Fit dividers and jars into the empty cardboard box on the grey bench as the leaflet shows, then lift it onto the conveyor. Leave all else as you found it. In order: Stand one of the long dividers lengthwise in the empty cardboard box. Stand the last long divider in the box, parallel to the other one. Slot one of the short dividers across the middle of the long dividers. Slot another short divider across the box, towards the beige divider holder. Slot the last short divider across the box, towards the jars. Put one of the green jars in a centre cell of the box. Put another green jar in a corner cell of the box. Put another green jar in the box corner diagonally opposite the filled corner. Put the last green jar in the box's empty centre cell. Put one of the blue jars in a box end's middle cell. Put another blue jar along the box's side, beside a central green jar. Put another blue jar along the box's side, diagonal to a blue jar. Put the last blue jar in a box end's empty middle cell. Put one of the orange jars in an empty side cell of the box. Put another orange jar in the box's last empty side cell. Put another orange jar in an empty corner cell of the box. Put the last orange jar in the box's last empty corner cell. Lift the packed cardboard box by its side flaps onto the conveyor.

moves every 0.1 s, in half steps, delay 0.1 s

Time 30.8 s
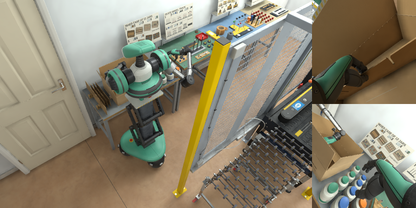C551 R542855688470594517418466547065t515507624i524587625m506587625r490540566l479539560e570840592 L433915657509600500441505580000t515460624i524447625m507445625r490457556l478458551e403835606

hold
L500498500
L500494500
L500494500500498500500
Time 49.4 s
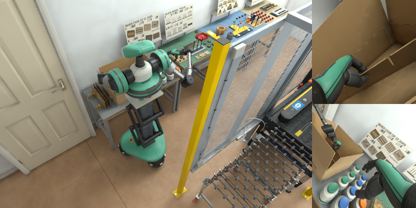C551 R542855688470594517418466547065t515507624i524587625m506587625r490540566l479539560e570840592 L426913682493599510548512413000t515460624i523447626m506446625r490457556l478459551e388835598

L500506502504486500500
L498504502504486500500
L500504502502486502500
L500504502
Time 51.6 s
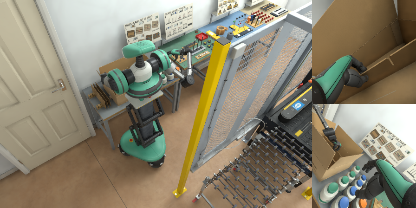C551 R542855688470594518418466547065t515507624i524587625m506587625r490540566l479539560e570840592 L427915683492599509559512420000t515461624i523447626m506446625r490457556l478459551e393837600

Lt500501500i500499500m500499500
Lt500501500i500498500m500498500
Lt500502500i500498500m500498500
Lt500502500i500497500m500497500
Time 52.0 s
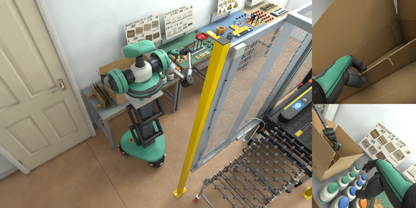C551 R542855688470594517418466547065t515507624i524587625m506587625r490540566l479539560e570840592 L427915683492599509559512420002t514463624i524445625m506444625r490457556l478459551e393837600

Lt500506500i499493500m500494500r500501501l500501501
Li500492500m500494500r500501502l501502503
Li500495500r500502506l501502505
Lr500501504l500501504
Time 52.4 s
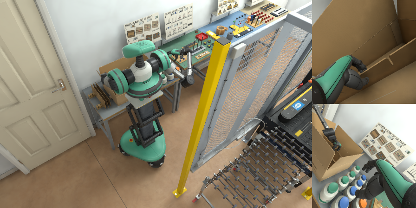C551 R542855688470594517418466547065t515507624i524587625m506587625r490540566l479539560e570840592 L427915683492599509559512420015t514468624i523438625m506438625r490458559l479461554e393837600

Lt501501500r500501507
Lr500501505l500500502
Lr500501503
Lr500500502l501500502
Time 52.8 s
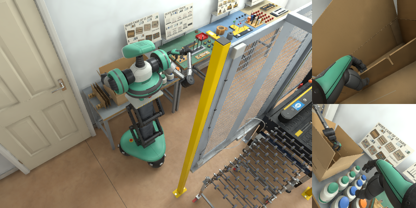C551 R542855688470594517418466547065t515507624i524587625m506587625r490540566l479539560e570840592 L427915683492599509559512420016t515469624i523438626m506438625r490460566l479461558e393837600

Lr500500501
Ll500500502
Ll500500502
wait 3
L500478500
L500454500
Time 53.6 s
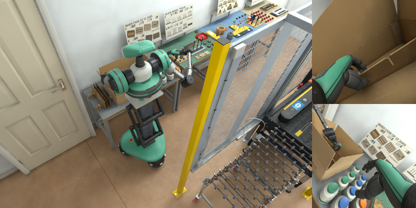C551 R542855688470594517418466547065t515507624i524587625m506587625r490540566l479539560e570840592 L427914683492599508559512420016t515469624i523438626m506438625r490460566l479461560e393837599

L498434500
L500424500t500498500i500502500m500502500e474468505
L498402500t500497499i500502499e470456507
L500384500t500499500i500502500m500501500e470452507
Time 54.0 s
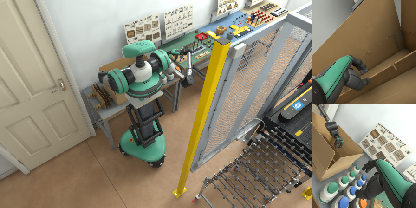C551 R542855688470594517418466547065t515507624i524587625m506587625r490540566l479539560e570840592 L426895683492599509559512420012t515467624i523439625m506439625r490460566l479461560e387831600

L500374500t500497499i500502499m500501499e472450507
L500372500t500493498i500504499m500503498r500500497l500500498e474448509
L490372494498504500500t500501500i500501500m500501500r499500500l501500500e468446501
L480376485498512500500t500497500i500501500m500502500r500500499l500500499e456448487
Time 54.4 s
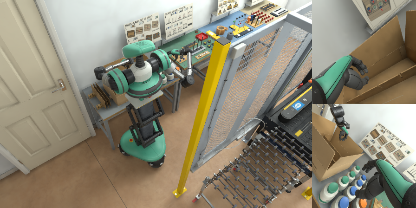C551 R542855688470594517419466547065t515507624i524587625m506587625r490540566l479539560e570840592 L426872683492599509558512420006t515463623i523442624m506441624r490460565l479461559e380820601

L455394465500526498500t501493498i499503499m500503499r500500497l500500498e427452452
L427422444502538498500t500502501i500498501m500498501r500500501l500500501e402460409
L406454428504548498500e393470369
L398478419504554498500r500500502e402474339
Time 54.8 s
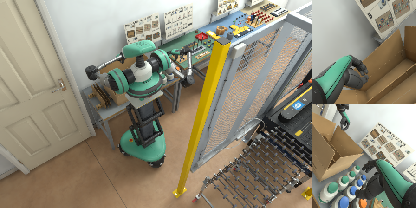C551 R542855688470594517418466547065t515507624i524587625m506587625r490540566l479539560e570840592 L410854671496599513532514406010t515465624i523440626m506440625r490460566l479461560e363811584

L396498415502558498500r500500501e423478324
L396500417502558498500e448472325
L400502421502556496500e472468337
L404500424504554496500
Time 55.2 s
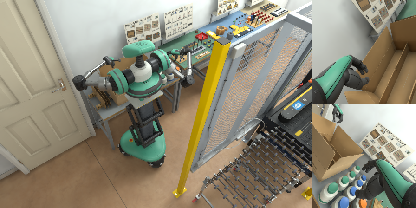C551 R542855688470594517418465547065t515507624i524587625m506587625r490540566l479539560e570840592 L392854656501599515498515401011t515466624i523440626m506439625r490460566l479461560e351806550

L408500430504550496500
L410500434504546496500
L410500436504546498500
L410500434504548498500
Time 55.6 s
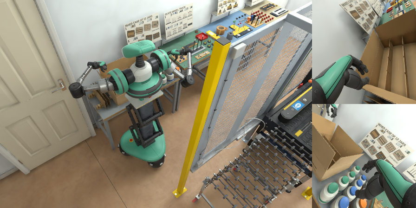C551 R542855688470594517418466547065t515507624i524587625m506587625r490540566l479539560e570840592 L372854640508598516461518410011t515466624i523440626m506439625r490460566l479461560e352802530

L408502432504550496500
L404512428504554496500
L404528428504556496500
L420560440504548498500
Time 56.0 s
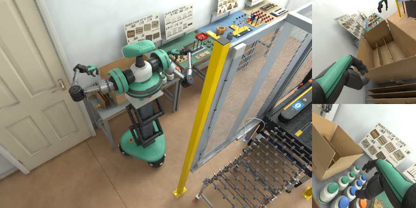C551 R542855688470594518418465547065t515507624i524587625m506587625r490540566l479539560e570840592 L354857625516598515431522431012t515466624i523440626m506439625r490460566l479461560e353803526

L445594459502538498500
L476618481500524498500e495532542
L502626500500512500500
L516626512
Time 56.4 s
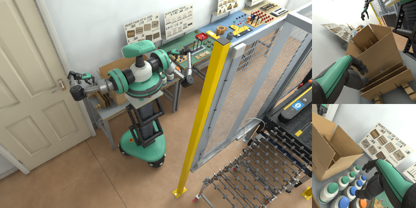C551 R542855688470594517418466547065t515507624i524587625m506587625r490540566l479539560e570840592 L349878622519597514422523443012t515466624i523440626m506439625r490460566l479461560e352810534

L522618513
L518594510
L512568506
L506536504
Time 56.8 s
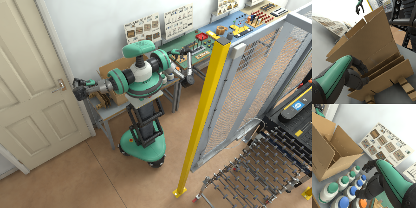C551 R542855688470594517418466547065t515507624i524587625m506587625r490540566l479539560e570840592 L353900624519597513421523443012t515466624i523440626m506439625r490460566l479461560e354819540

hold
hold
hold
hold
L500518500
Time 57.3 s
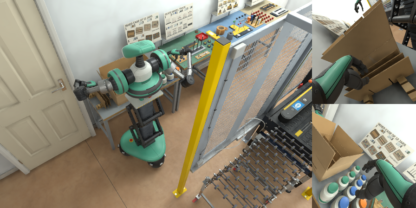C551 R542855688470594517418466547065t515507624i524587625m506587625r490540566l479539560e570840592 L353900624518597513421522443012t515466624i523440626m506439625r490460566l479461560e354820541

L500536502e504512518
L502546502
L500544502
L500540498
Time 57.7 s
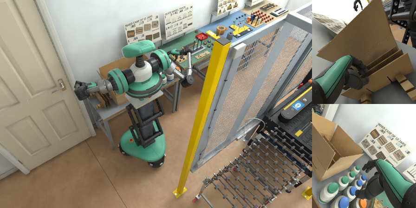C551 R542855688470594517418466547065t515507624i524587625m506587625r490540566l479539560e570840592 L353907624518597513421523443012t515466624i523440626m506439625r490460566l479461560e355824545

L496530498
L496524496
L494520496
hold
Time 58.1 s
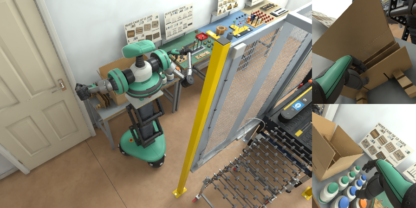C551 R542855688470594517418466547065t515507624i524587625m506587625r490540566l479539560e570840592 L353913624518597513421523443011t515466624i523440626m506439625r490460566l479461560e357827547

hold
hold
Lt500495500i500506500m500505500
hold
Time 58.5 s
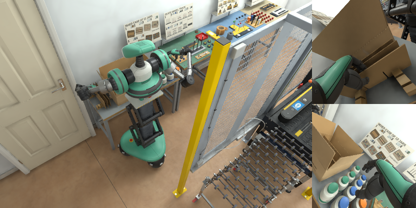C551 R542855688470594517418466547065t515507624i524587625m506587625r490540566l479539560e570840592 L352914624518597513421522443011t515466624i524440626m506439625r490460566l479461560e357827547

Li500507499m500505500
Lt500496500i500506499m500505500
Lt500496500i500502499m500505500
Lt500498499i499502499m500501499
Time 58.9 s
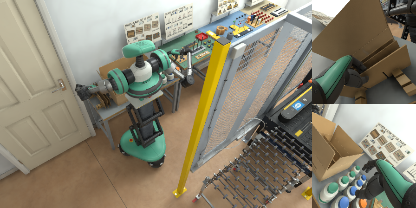C551 R542855688470594517418466547065t515507624i524587625m506587625r490540566l479539560e570840592 L352914624518597513421522443001t515462625i524446626m507445626r490460566l479461560e357827547

Lt501493497i499504498m499503498r500500498l500500498
Lt501488495i498507497m499505496r500500497l501500497
Lt501487495i498508497m499506496
Lm500506497r500500497l501499497
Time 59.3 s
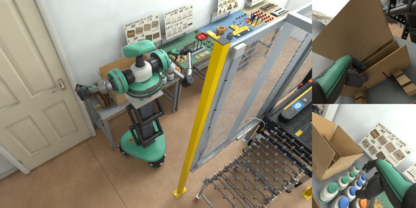C551 R542855688470594517418466547065t515507624i524587625m506587625r490540566l479539560e570840592 L352914624518597513421522443000t515460624i523446625m506446625r490460563l479461557e357827547

Lr500500497
Ll501500498
Lr500500497l500500498
hold
Lr500499497l500500498
hold
Lr500499498l500499498
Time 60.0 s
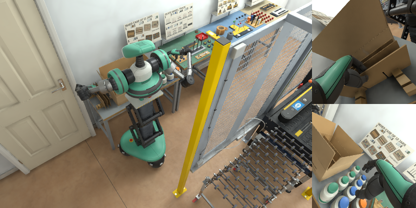C551 R542855688470594517418466547065t515507624i524587625m506587625r490540566l479539560e570840592 L352914624518597513421522443000t515460624i523446625m507446625r490459558l479460553e357827547

hold
hold
L502486502492500510500r500499499l500499499
L506474504483500522500
L508462506481500526500
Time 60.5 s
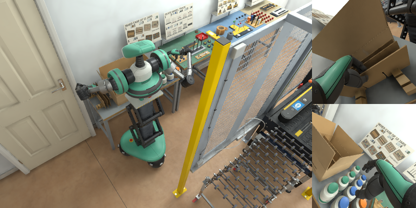C551 R542855688470594517418466547065t515507624i524587625m506587625r490540566l479539560e570840592 L353911624509599506420510441000t515460624i523446625m507446625r490458556l478458551e355824546

L508452504483500524500r499498499
L504426504490500514500e484448482
L500400502496500506500e487446474
L498380500e491448466
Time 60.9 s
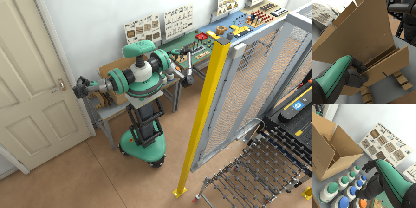C551 R542855688470594517418466547065t515507624i524587625m506587625r490540566l479539560e570840592 L353898624500600500419500441000t515460624i523447625m507446625r490457556l478458551e352813541

L498370498e495452464
L496366496
L494364496498498498500
L494364498
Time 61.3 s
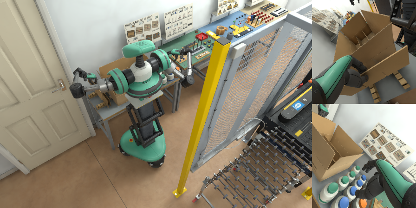C551 R542855688470594517418466547065t515507624i524587625m506587625r490540566l479539560e570840592 L352870624499600500420499440000t515460624i523447625m507446625r490457556l478458551e352804534

L496366500500498498500
L506368504500496498500
L522372513500494500500e498468502
L553396531498492500500e496470518
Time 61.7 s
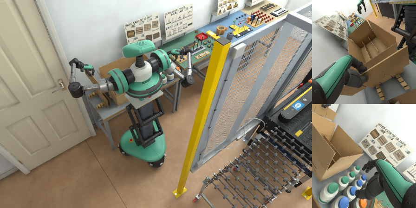C551 R542855688470594517418466547065t515507624i524587625m506587625r490540566l479539560e570840592 L355840625499600500422500437000t515460624i523447625m507446625r490457556l478458551e352798532

L583428550498490500500
L604466563498488498500
L612490569500488498500
L616506569500488500500e495494558
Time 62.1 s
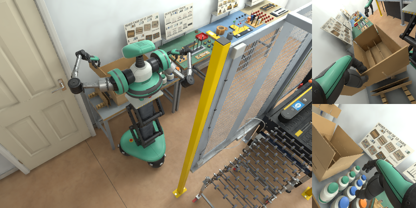C551 R542855688470594517418466547065t515507624i524587625m506587625r490540566l479539560e570840592 L374833636500600499427499432000t515460624i523447625m507446625r490457556l478458551e350795541

L616510567502486500500e500490570
L616512567502486500500e502494574
L616508569502486500500e508490584
L616518569500488500500e516490596
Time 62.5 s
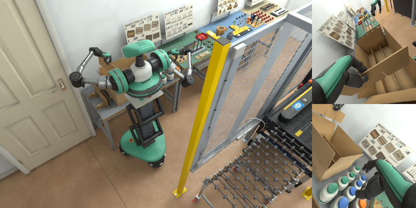C551 R542855688470594517418466547065t515507624i524587625m506587625r490540566l479539560e570840592 L397836650500600499434499425000t515460624i523447625m507446625r490457556l478458551e351793557

L616510569502488500500e523486599
L614512569502488500500e533484601
L608512565502488498500e541488599
L589506554502490500500
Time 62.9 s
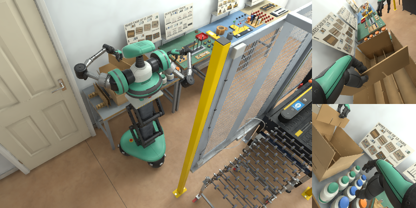C551 R542855688470594517418466547065t515507624i524587625m506587625r490540566l479539560e570840592 L424838666500600499441499419000t515460624i523447625m507446625r490457556l478458551e358790578

L563508538502492500500
L534504519
L510502506
hold
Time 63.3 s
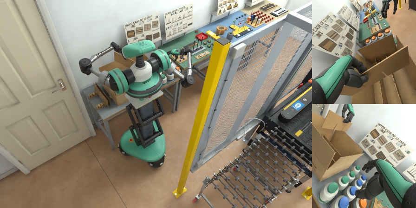C551 R542855688470594517418466547065t515507624i524587625m506587625r490540566l479539560e570840592 L430839670500600499443499418000t515460624i523447625m507446625r490457556l478458551e362789586

hold
hold
hold
L500528498506496496500
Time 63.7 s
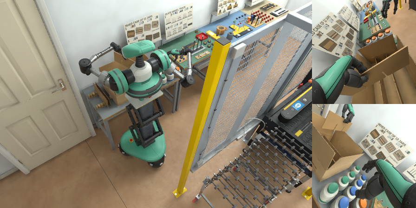C551 R542855688470594517418466547065t515507624i524587625m506587625r490540566l479539560e570840592 L430839670500600500443500418000t515460624i523447625m507446625r490457556l478458551e362790586

L500560496510494492500
L500586496510496490500e486544482
L500596496508502490500e492548488
L500598498506508494500
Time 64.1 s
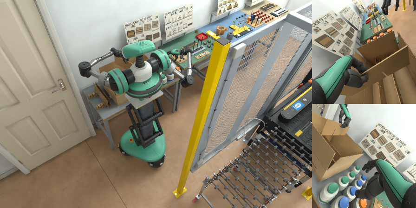C551 R542855688470594517418466547065t515507624i524587625m506587625r490540566l479539560e570840592 L430854670506600506445508417000t515460624i523447625m507446625r490457556l478458551e360798583

L500598500502512498500
L502594500500514500500
L500594500500514500500
L500580500502512500500e512536508
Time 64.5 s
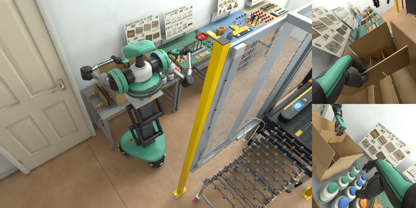C551 R542855688470594517418466547065t515507624i524587625m506587625r490540566l479539560e570840592 L430875670507600506437509423000t515460624i523447625m507446625r490457556l478458551e361809584

L500564498502510500500
L500536500
L498514500500502500500
hold
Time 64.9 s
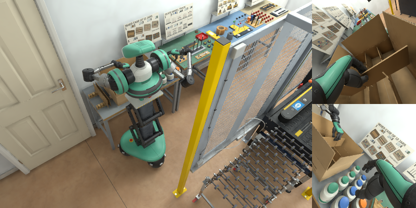C551 R542855688470594517418466547065t515507624i524587625m506587625r490540566l479539560e570840592 L430884670508600506434510426000t515460624i523447625m507446625r490457556l478458551e363812585

hold
L500502500500512500500
L498506502500524500500
L500508504500528498500
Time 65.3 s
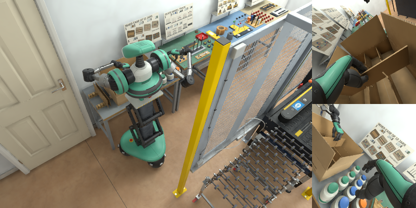C551 R542855688470594517418466547065t515507624i524587625m506587625r490540566l479539560e570840592 L430884670508600505426510433000t515460624i523447625m507446625r490457556l478458551e364814585

L500508502500526498500
L500516500500516500500
L500524500500506500500
L500534500
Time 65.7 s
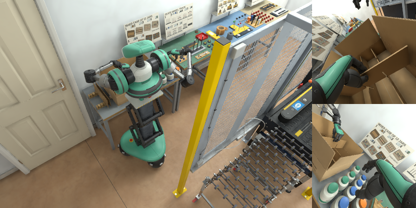C551 R542855688470594517418466547065t515507624i524587625m506587625r490540566l479539560e570840592 L430888670509599504420510441000t515460624i523447625m507446625r490457556l478458551e365818586

L500538500
L500544500e510518504
L500544500e512518504
L500530500
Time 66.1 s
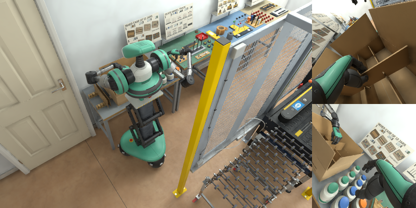C551 R542855688470594517418466547065t515507624i524587625m506587625r490540566l479539560e570840592 L430897670509599504420510441000t515460624i523447625m507446625r490457556l478458551e368822587

hold
hold
hold
L498508498500502500500
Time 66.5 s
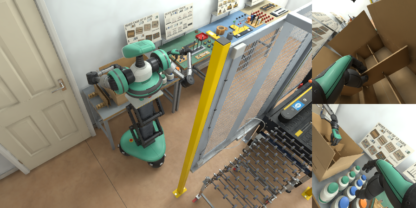C551 R542855688470594517418466547065t515507624i524587625m506587625r490540566l479539560e570840592 L430898670509599504420510441000t515460624i523447625m507446625r490457556l478458551e368823587

L498518496
L500526496500502500500
L500532498
L500540500
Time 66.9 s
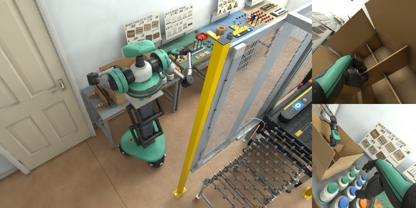C551 R542855688470594517418466547065t515507624i524587625m506587625r490540566l479539560e570840592 L430903669509599504419510442000t515460624i523447625m507446625r490457556l478458551e370826586

L500546500
L500544500
L500538498
L500528500
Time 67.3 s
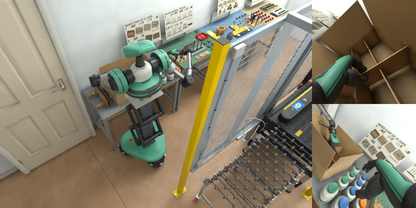C551 R542855688470594517418466547065t515507624i524587625m506587625r490540566l479539560e570840592 L430912669509599504419510442000t515460624i523447625m507446625r490457556l478458551e373832587

L500520500e508506504
L500512500
hold
hold
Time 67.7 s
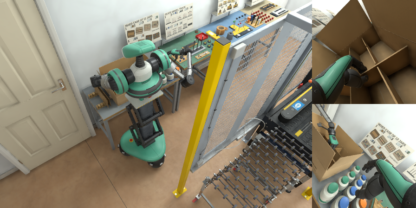C551 R542855688470594517418466547065t515507624i524587625m506587625r490540566l479539560e570840592 L430915669509599504419510442000t515460624i523447625m507446625r490457556l478458551e374833587

hold
hold
hold
hold
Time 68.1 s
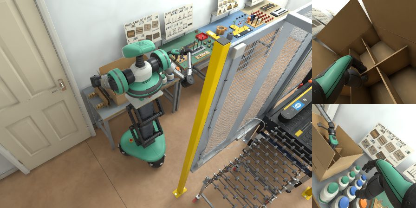C551 R542855688470594517418466547065t515507624i524587625m506587625r490540566l479539560e570840592 L430915669509599504419510442000t515461624i524447625m506446625r490457556l478458551e374833587

hold
Lt501494498i500503499m499503499
Lt501500500i500501500m500501500
Lt500501500i500499500m500499500
Lt500501500i499498500m500498500
Lt500502500i500497500m500497500
Lt500502500i500497500m500497500
Lt500506500i500493500m500494500r500502504l500501503
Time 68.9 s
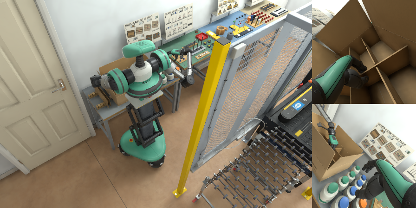C551 R542855688470594517418466547065t515507624i524587625m506587625r490540566l479539560e570840592 L430915669509599504419510442006t515464624i523443625m506442625r490457556l478458551e374833587

Li500494500r500501503
Lm500496500r500502507l501502506
Lr500500504l501500503
L500486500r500500504l500500503
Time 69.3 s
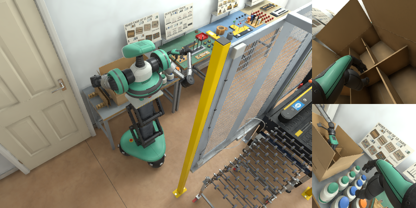C551 R542855688470594517418466547065t515507624i524587625m506587625r490540566l479539560e570840592 L430915669509599504419510442015t515468624i523438625m506438625r490459562l478460556e374833587

L500466500r500500502l500500502
L500444500r500500502
L500430500
L500412500i500501500r500501502l501501502e470448499
